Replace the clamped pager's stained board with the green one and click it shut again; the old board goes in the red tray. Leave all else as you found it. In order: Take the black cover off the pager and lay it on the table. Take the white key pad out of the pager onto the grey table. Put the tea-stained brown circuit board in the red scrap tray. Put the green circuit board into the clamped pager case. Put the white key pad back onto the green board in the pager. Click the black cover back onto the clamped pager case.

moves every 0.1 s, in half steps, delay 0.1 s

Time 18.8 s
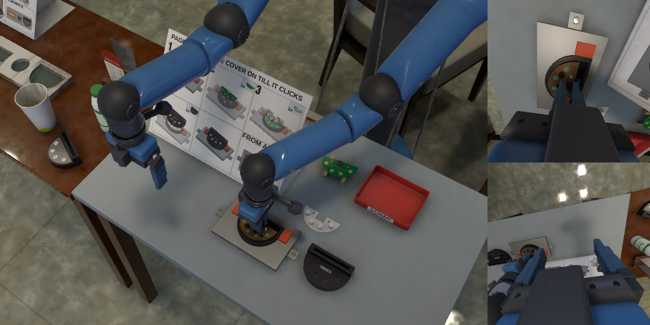C556 R438743407500600500418500557094e484698470 L499792400500600499557501582012e567725441

hold
L501486498
L504474499
L530470505
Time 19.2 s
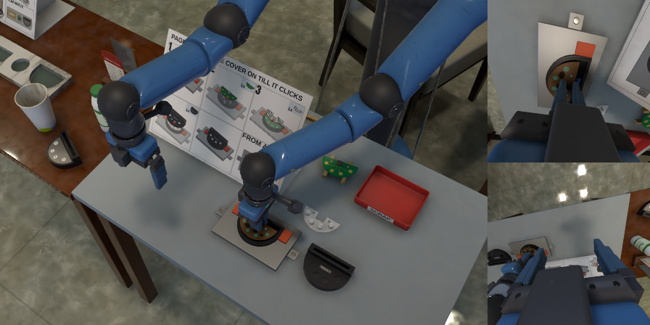C556 R438743407500600501418500557094e484698470 L499789400500600499557501582012e568725441

L560476516
L589484525
L605492527
L608500529
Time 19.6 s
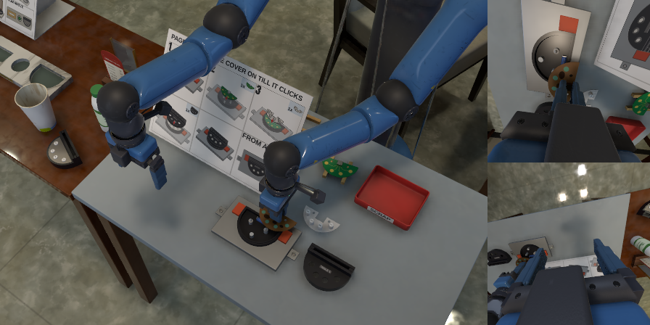C556 R438743407500600501418500557094e484698470 L517785405499600499557501582012e583738448

L606504530
L606502530
L610502531
L608502529
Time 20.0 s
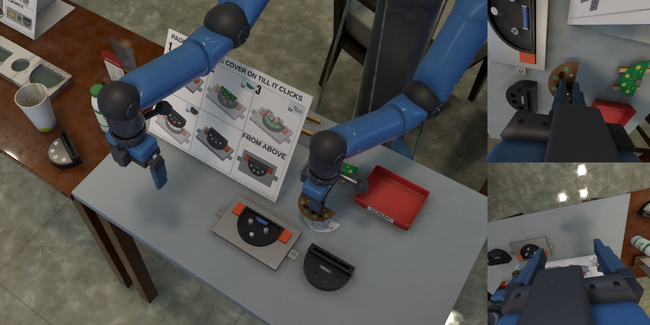C556 R438743407500600501418500557094e484698470 L541785411499600499557501582012e602747459

L607502526
L609504527
L606506528
L602504529
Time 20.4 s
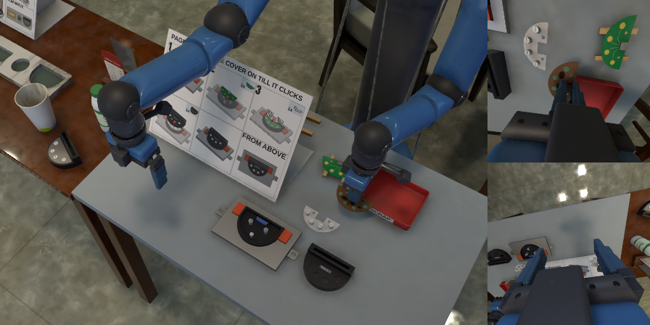C556 R438743407500600501418500557094e484698470 L564786417499600499557501582012e618750471

L592500528
L571500521
L547504512
L522510504
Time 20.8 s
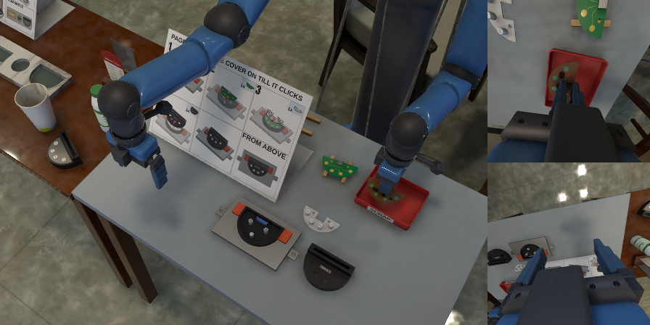C556 R438742407500600500418500557094e484698470 L580786421499600499557501582012e627750482

L506516502
L500512500
hold
hold
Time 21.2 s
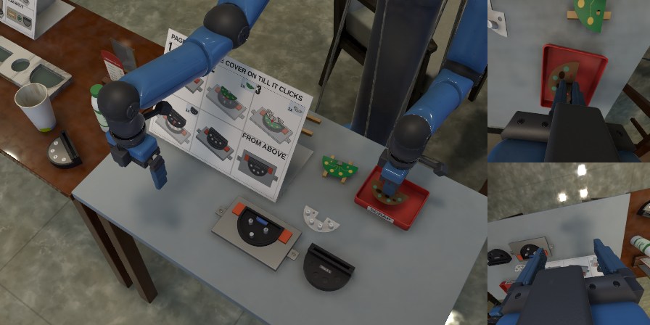C556 R438743407500600501418500557094e484698470 L581789421500600499557500582012e628750483

L506512495
L509526492500502500500
L508528494500504500500
L505526497
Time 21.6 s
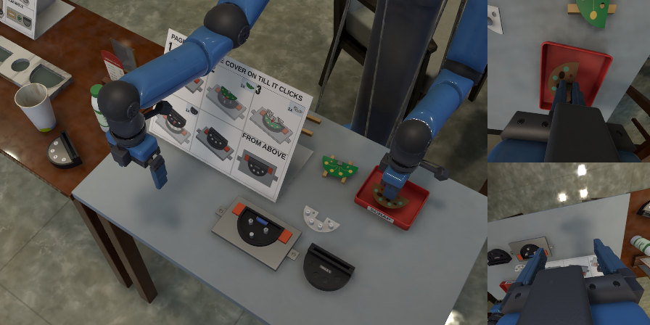C556 R438743407500600500418500557094e484698470 L582793420500600500558500581012e628750483

L502524499
L500520500500500500514
hold
L498502499
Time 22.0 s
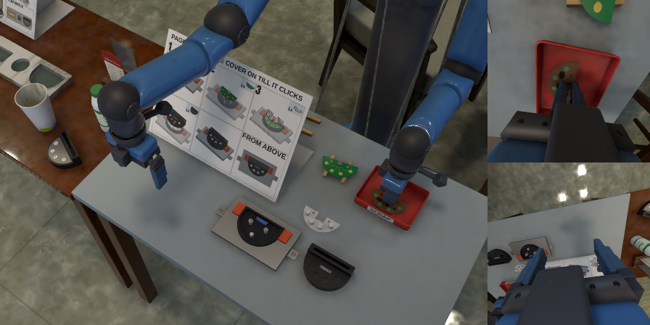C556 R438743407500600500418500557094e484698470 L582797420500600500558500581017e628750484

hold
hold
hold
L500484500
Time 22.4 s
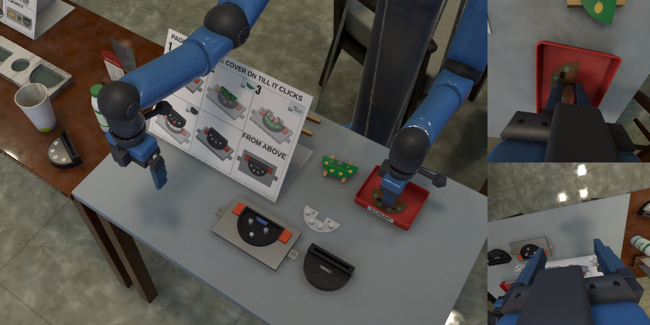C556 R438743407500600500418500557094e484698470 L582797420500600500558500581026e628750484

L499468502
L493454510500498500500
L479448521500496500500
L459462538500492500500
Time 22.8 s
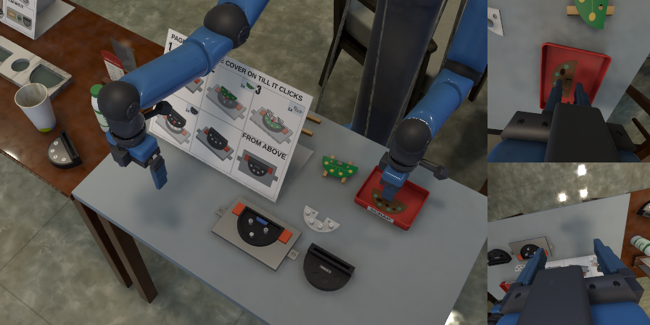C556 R438743407500600501418500557094e484698470 L580788422500600499557501582026e628750482

L442480553500488500500
L433492561500488500500
L433500563502488501500
L430506565502488501500
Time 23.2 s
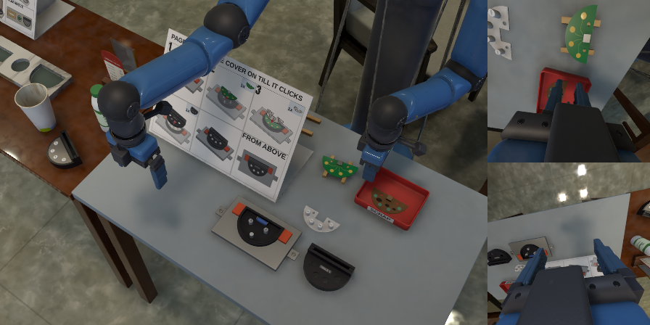C556 R438743407500600501418500557094e484698470 L566785435500600499549501587026e628750479

L433508563502488501500
L448518549502490501500
L464526531502492501500
L483528516
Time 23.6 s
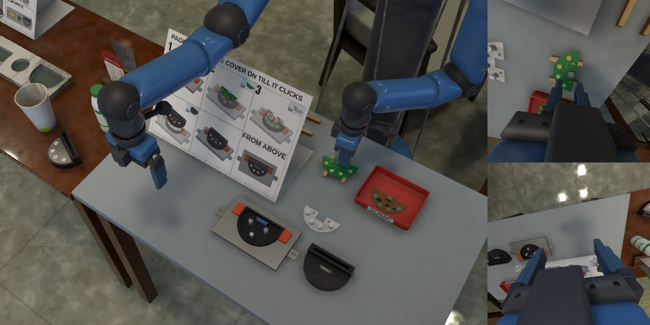C556 R438743407500600500418500557094e484698470 L554789446501600499543500591026e625750476

L494522506
L499512502
hold
hold
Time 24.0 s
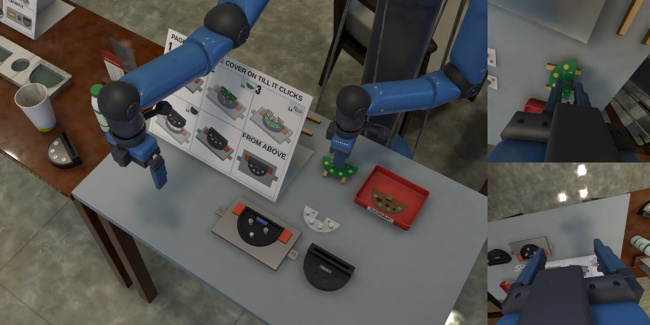C556 R438743407500600500418500557094e484698470 L554792446501600500542500591026e625750476

hold
L500506500
L499514502
L499514502
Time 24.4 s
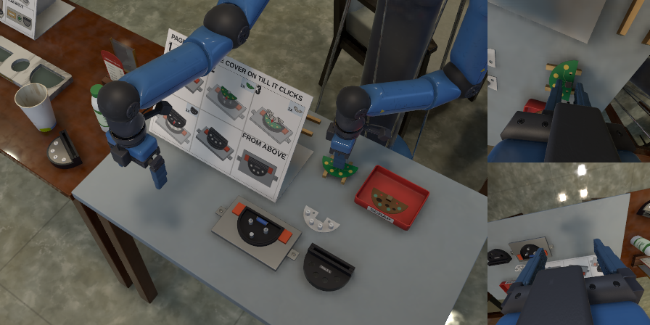C556 R438743407500600500418500557094e484698470 L553794446501600500542500591026e626750476

L500510500
hold
hold
L500500500500502500482
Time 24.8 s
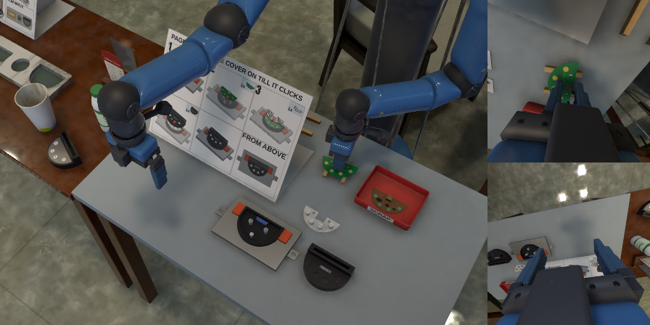C556 R438743407500600500418500557094e484698470 L553795446501600500542500591026e626750476

hold
hold
L499500502
hold
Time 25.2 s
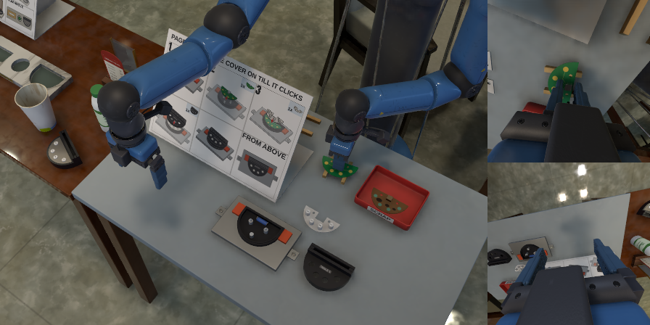C556 R438743407500600500418500557094e484698470 L553795447501600500543500590013e626750476

hold
hold
hold
L500486500
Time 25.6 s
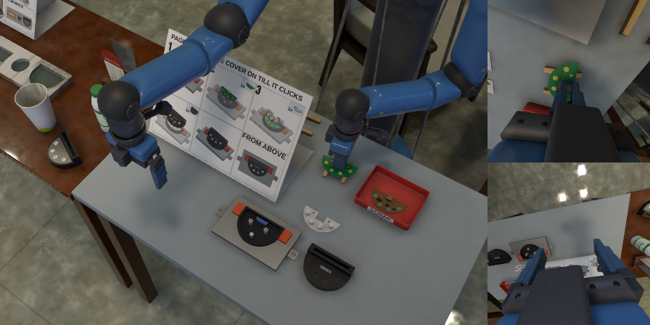C556 R438743407500600500418500557094e484698470 L553795447501600500543500590012e626750476

L497468495
L490458478
L482456457500502500500
L472468433498504499500
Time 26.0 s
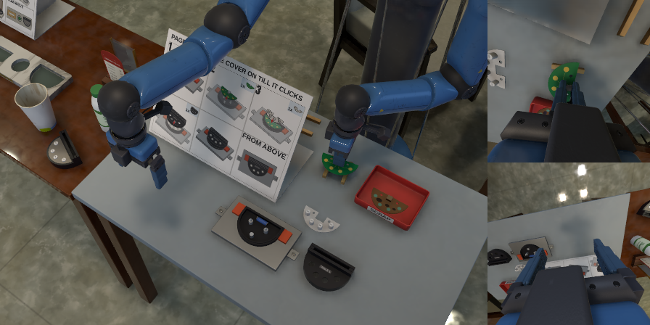C556 R438742407500600500418500557094e484698470 L551787442500600500544500590012e620750474

L465484416498504499500
L463494409500504500500
L461496407500506500500
L457498408498506501500
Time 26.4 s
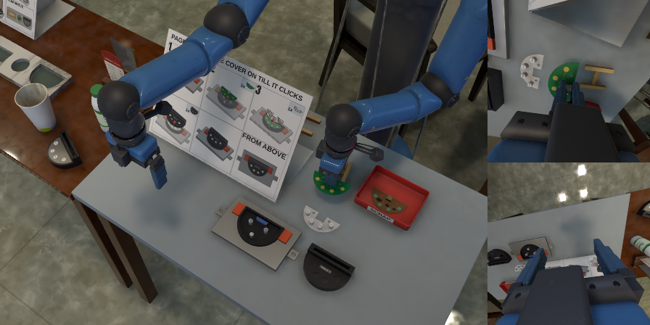C556 R438743407500600500418500557094e484699470 L543785422501600501547499588012e606749464

L451500408498506501500
L444502414498506499500
L436500422498506499500
L427500432
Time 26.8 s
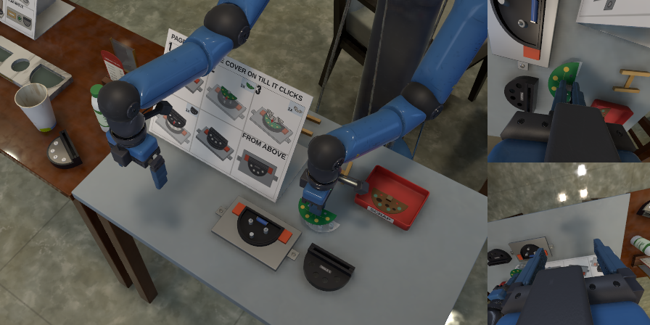C556 R438743407500600500418500557094e484699470 L531785403501600500551500586012e592742451

L419498442499504502500
L412496461499506502500
L408496485498506501500
L416496514498506501500
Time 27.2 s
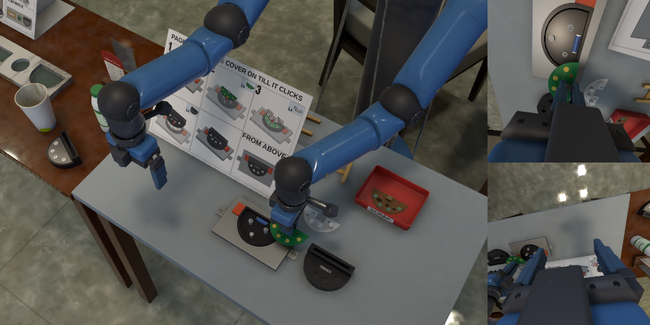C556 R438743407500600501418500557094e484699470 L512785394501600500554500584012e576730440

L429498535499506502500
L448504534
L467508526499502502500
L483512514
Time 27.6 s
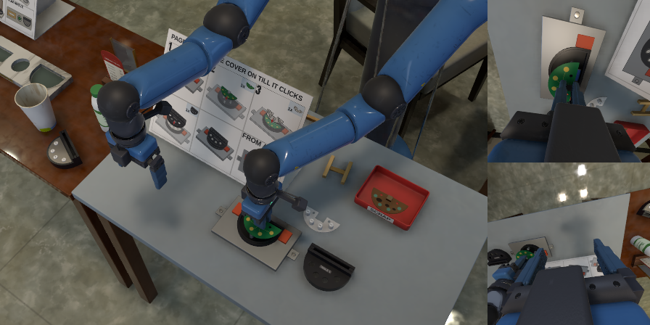C556 R438743407500600500418500557094e484698470 L500786400500600499557500582012e568725441

L494516505
L500512500
hold
hold
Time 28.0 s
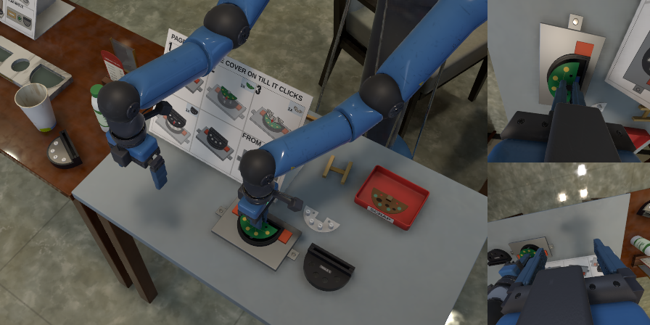C556 R438743407500600501418500557094e484698470 L499788400500600499557500582012e567725441

hold
L499502502
L499508502
L499510502
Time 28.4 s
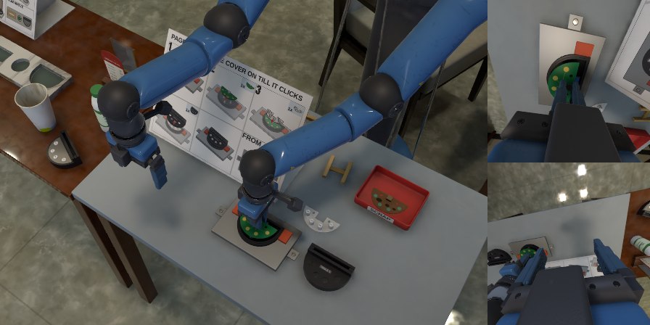C556 R438743407500600500418500557094e484698470 L499789401500600499557500582012e567725441

L500512500
L500510500
L500506500
L499502502
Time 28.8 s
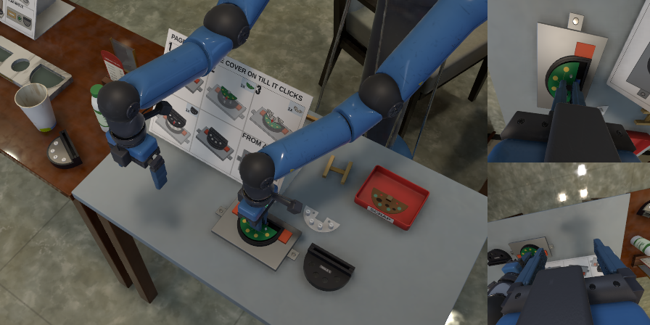C556 R438743407500600500418500557094e484698470 L499791401500600499557500582012e567725441

hold
hold
L500500500500502500514
hold
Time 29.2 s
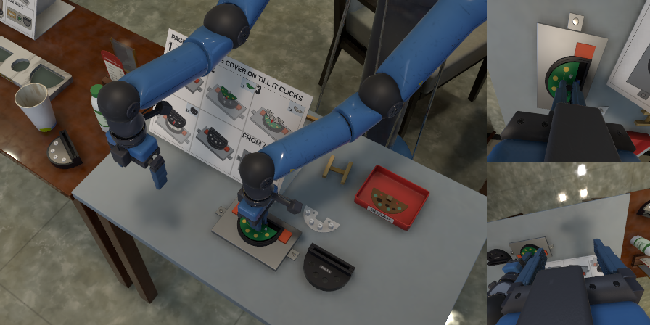C556 R438743407500600500418500557094e484698470 L499791401500600499557501582012e567724441

hold
hold
hold
hold
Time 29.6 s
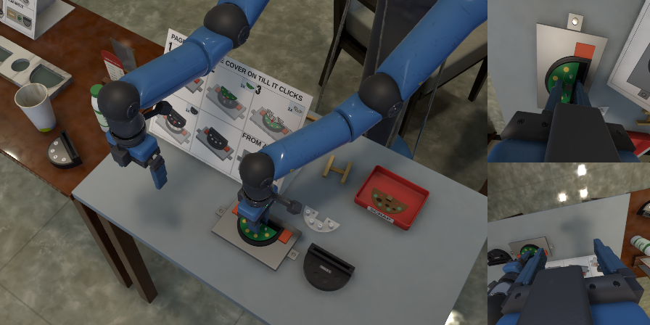C556 R438743407500600500418500557094e484698470 L499792401500600499558500582026e567724441

hold
hold
L502484501
L510472503500500500494
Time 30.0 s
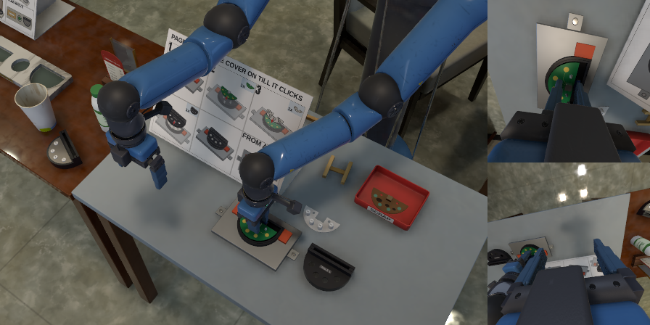C556 R438743407500600500418500557094e484698470 L499790401500600499558501582026e567725442

L535472502
L565478505
L586486507500500500504
L598496509
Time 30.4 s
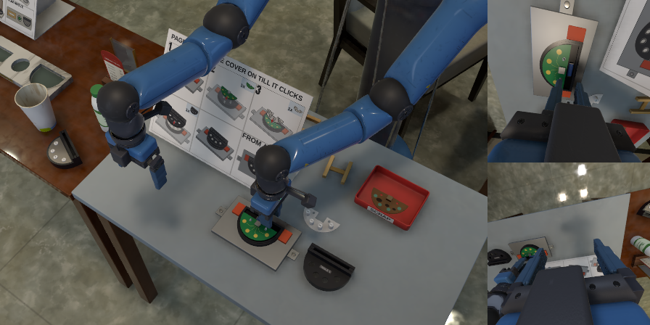C556 R438743407500600501418500557094e484698470 L511785402499600499558501582020e578734445

L600506507
L594514506
L572526503
L548534502
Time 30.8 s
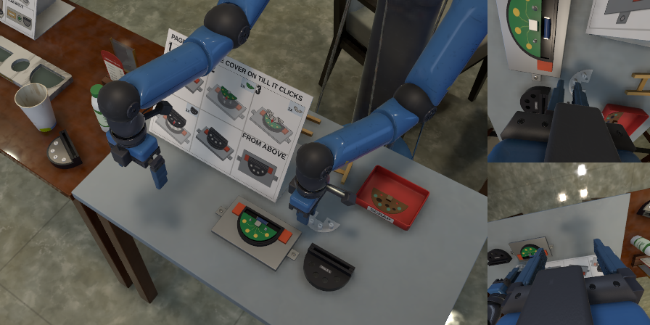C556 R438743407500600500418500557094e484698470 L531788403499600499558501582020e593743451

L525532501
L508526500
hold
L502504501
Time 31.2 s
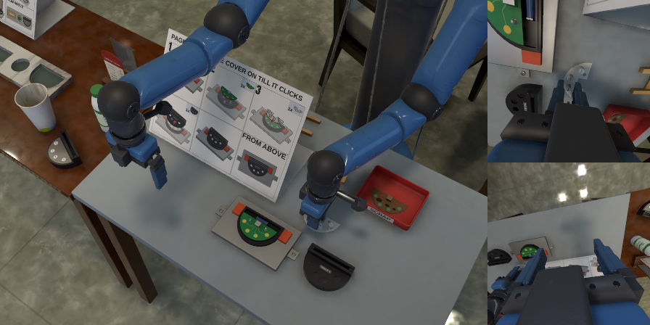C556 R438743407500600500418500557094e484698470 L534794403500600499558500582020e595744453

hold
hold
L501508502
L501516504
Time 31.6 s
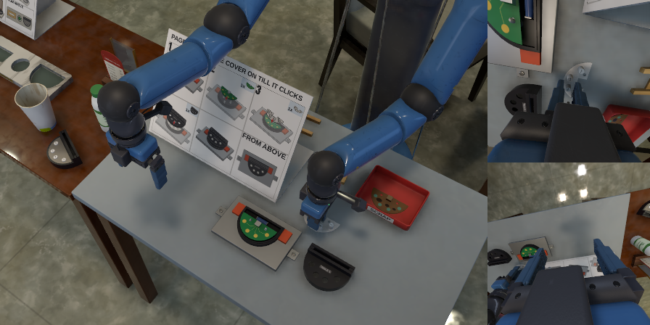C556 R438743407500600500418500557094e484698470 L534795403500600499558501582020e596744453

L501516502
L500512500
hold
hold
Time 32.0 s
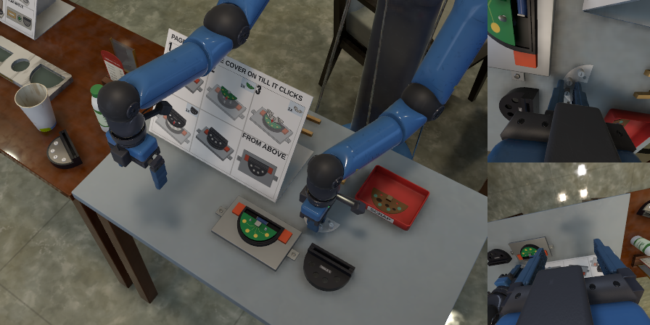C556 R438743407500600500418500557094e484698470 L534797403500600499558501582020e596744453

L500498500500500500488
hold
L502500501
hold
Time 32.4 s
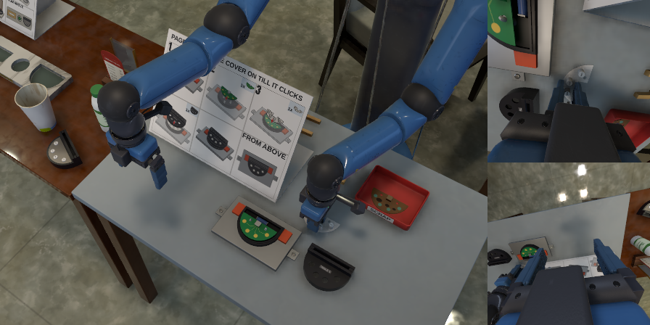C556 R438743407500600500418500557094e484698470 L534797403500600499558500582012e596744453

hold
hold
L499500502500500500496
hold
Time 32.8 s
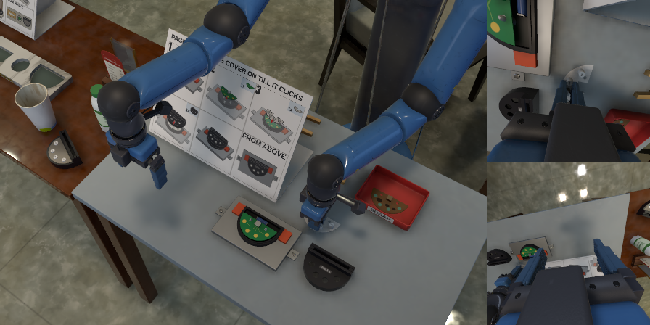C556 R438743407500600500418500557094e484698470 L534797403500600499558501582011e596744453

hold
hold
L500486500
L498468499
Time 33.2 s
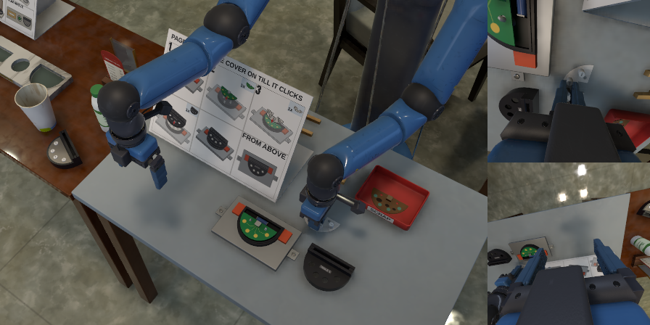C556 R438743407500600500418500557094e484698470 L534796403500600499558501582011e596744453

L491450495
L482440490
L459450477
L436468462
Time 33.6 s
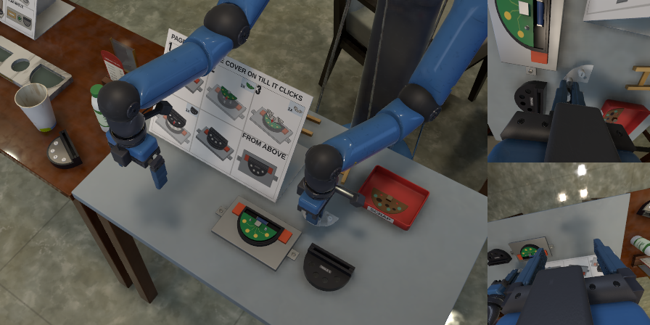C556 R438742407500600500418500557094e484698470 L530785401500600499558501582011e591741449

L425484452
L418496452
L413500463
L411498477
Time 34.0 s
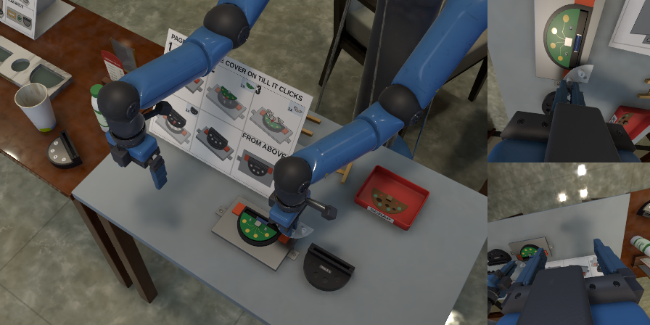C556 R438743407500600501418500557094e484699470 L511784391501600500558500582011e575729439

L420498503
L435500522
L454504528
L473506521
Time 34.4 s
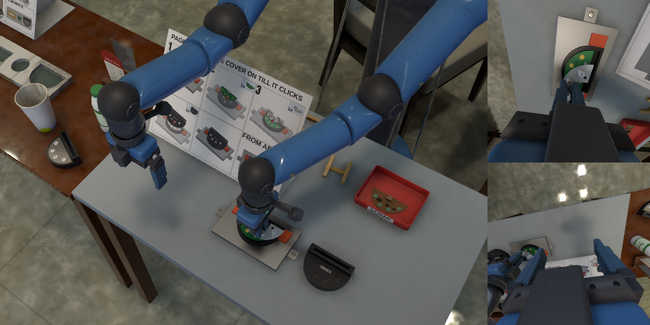C556 R438743407500600500418500557094e484699470 L497784394501600499558500582011e563719437

L488512511
L497516503
hold
L500502500
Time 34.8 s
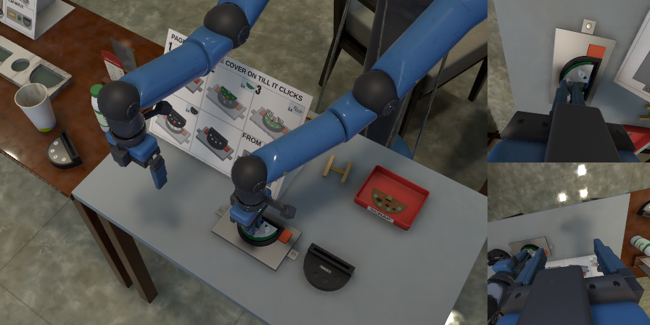C556 R438743407500600501418500557094e484698470 L495786395500600499558500582011e562717437

hold
hold
L500504500500498500500
L500510500
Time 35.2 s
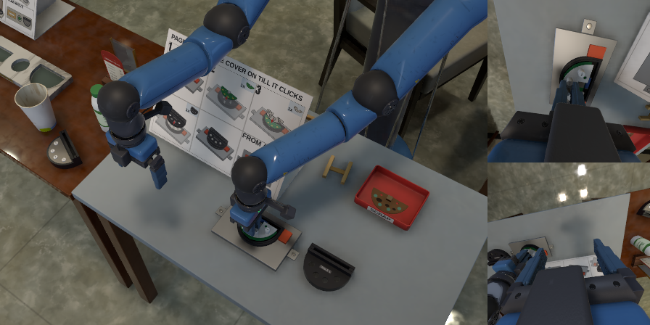C556 R438743407500600500418500557094e484698470 L495787395500600499557500582011e562717437

L498512499
L500512500
L499510502
L500506500
